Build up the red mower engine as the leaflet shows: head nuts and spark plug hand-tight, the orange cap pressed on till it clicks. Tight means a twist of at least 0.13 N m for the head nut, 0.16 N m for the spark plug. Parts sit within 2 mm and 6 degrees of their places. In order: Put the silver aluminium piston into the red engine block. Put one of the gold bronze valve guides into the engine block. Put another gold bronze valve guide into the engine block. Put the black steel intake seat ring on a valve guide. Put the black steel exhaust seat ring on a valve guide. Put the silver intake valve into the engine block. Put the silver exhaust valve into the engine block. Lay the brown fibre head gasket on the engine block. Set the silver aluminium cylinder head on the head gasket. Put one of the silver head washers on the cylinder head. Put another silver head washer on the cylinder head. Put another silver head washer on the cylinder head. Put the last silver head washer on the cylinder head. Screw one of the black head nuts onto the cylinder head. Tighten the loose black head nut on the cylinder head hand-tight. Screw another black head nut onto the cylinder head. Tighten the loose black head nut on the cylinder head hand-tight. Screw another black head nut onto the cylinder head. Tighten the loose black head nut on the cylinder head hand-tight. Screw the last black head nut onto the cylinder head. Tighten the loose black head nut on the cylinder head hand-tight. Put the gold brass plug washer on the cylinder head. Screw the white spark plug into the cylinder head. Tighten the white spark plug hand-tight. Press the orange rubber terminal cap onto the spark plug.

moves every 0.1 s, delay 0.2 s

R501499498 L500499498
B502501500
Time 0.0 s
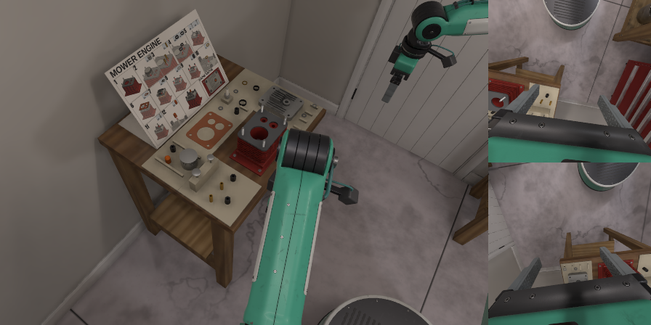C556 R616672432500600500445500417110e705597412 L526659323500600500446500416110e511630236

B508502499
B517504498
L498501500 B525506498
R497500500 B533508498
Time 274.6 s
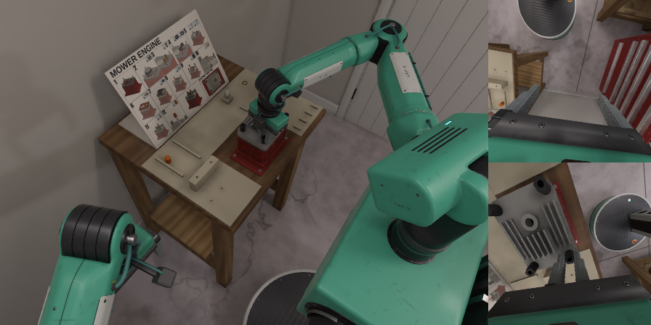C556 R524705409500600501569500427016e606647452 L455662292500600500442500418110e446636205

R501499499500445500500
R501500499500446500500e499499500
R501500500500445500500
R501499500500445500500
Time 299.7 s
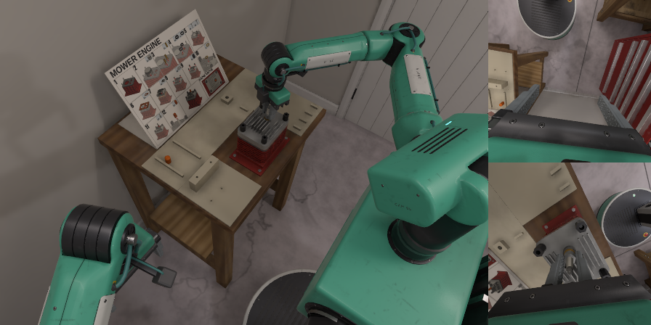C556 R528703432500600500550500414022e619649451 L455662292500600500442500418110e446637205

hold
R501500500500475500515e498497500
R501500500500451500508
R501499499500442500500
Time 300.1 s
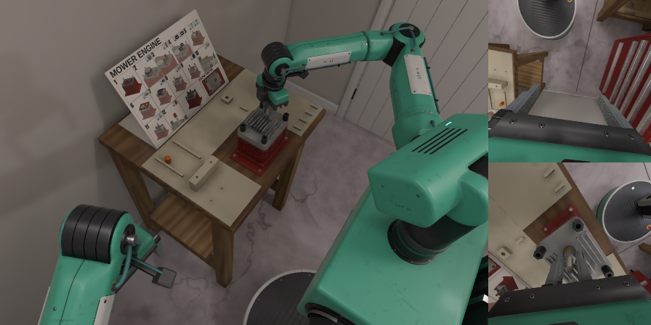C556 R528703432500600500551500414022e619649451 L455662292500600500442500418110e446637205

R501499499500442500500
R501499499500443501500e499500500
R500499499500442501500
R500499499501441500500
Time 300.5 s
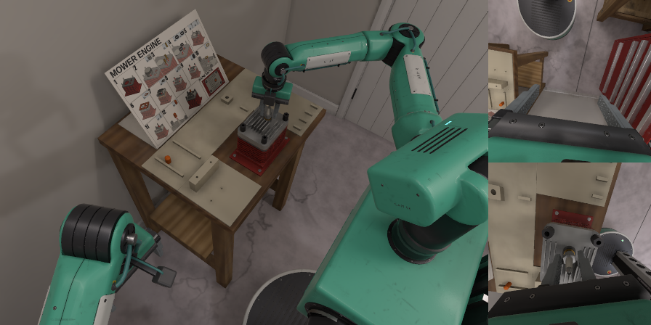C556 R528703432500600500599500483030e619649451 L455662292500600500442500418110e446637205

R501499500501442500500e497500500
R501498500500443500500
R501498499500443500500
R501499499500443501500e500500500
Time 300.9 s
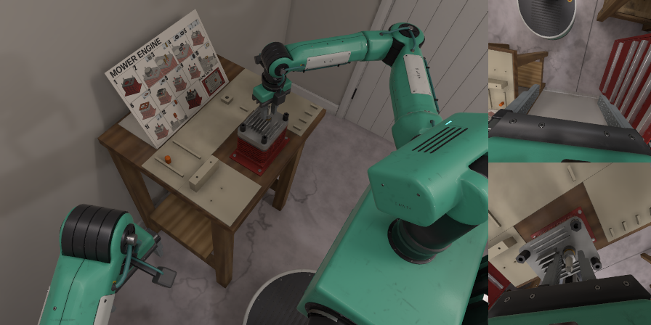C556 R528703432500600500575500566030e619649452 L455662292500600500442500418110e446637205

R501500499500442501500
R501499499500442500500
R501499499500443500500
R500499500500442500500e497498500
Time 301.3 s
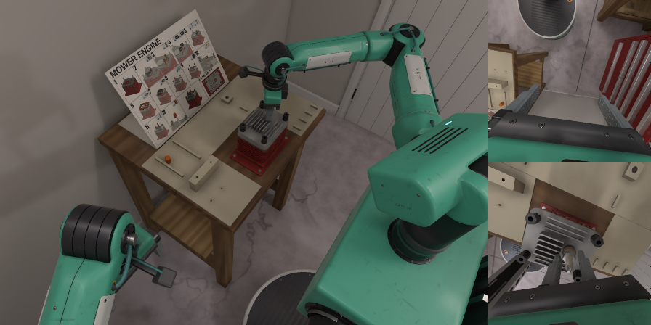C556 R528703432500600500496500600030e619649451 L455662292500600500442500418110e446637205

R501499500500442500500
R501499499500442501500
R501499499500443501500
R501499499501442500500e497498500
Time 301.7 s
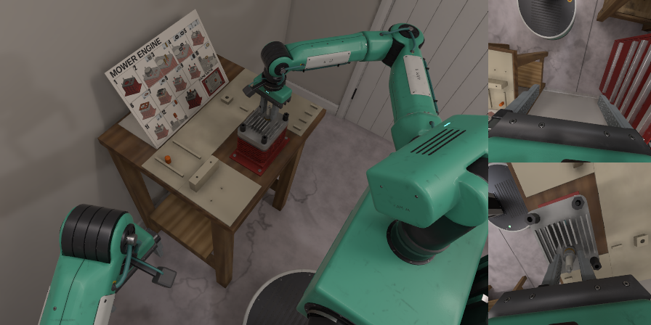C556 R528703432500600500420500561030e619649451 L455662292500600500442500418110e446637205

R501499499501442500500 Le500497500
R500499499500441500500
R501500500500442500500
R501500500500443500500
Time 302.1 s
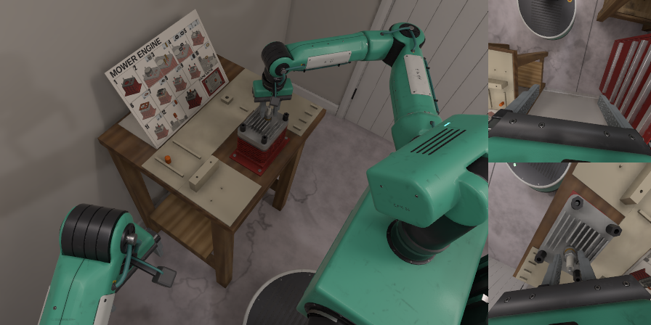C556 R528703432500600500403500476030e619649451 L455662292500600500442500418110e446637205

R501499499500443500500
R501499499500441500500
R501499499501445500500
R501499500501466500500
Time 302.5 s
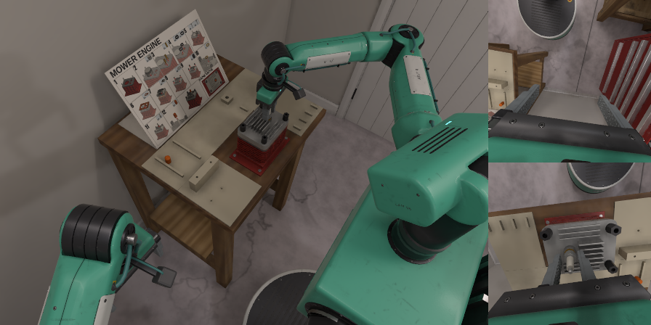C556 R528703432500600499446500416030e619650452 L455662292500600500442500418110e446636205

R501499499500492500470
R500499499500523500500e497496500
R500499500500547500500
R500499500500556500500
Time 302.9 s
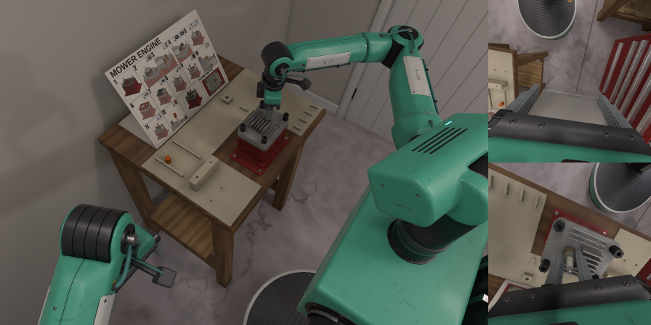C556 R528703431500600500489500401023e619651452 L455662292500600500442500418110e446636205

R501499500500559500500
R501499500500560500500
R501499501500559500500e499497500
R501499501500559500500
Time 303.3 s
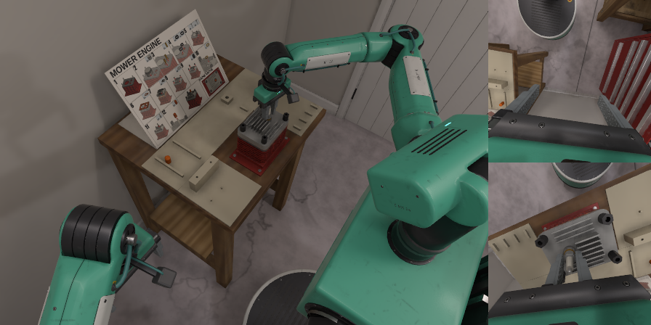C556 R528703431500600500426500433022e619650452 L455662292500600500442500418110e446637205

R501499501500558500500
R501499501500559500500
R501499501500559500500e498498500
R502499501500558500500
